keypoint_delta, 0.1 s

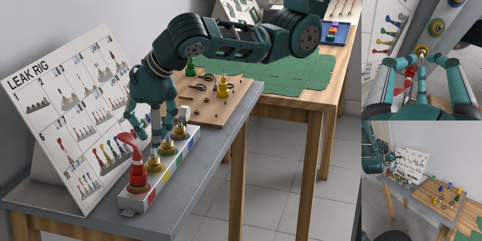R -60 508 989, -2 100 8, 94 5 -33, 24, tips 0 -20 152, 18 10 153, -18 10 153. Base. Camera 605, 0 43 90, 100 0 0

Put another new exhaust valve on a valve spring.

R497484509509502482501498485t500500500i500500500m501500500 B500500500
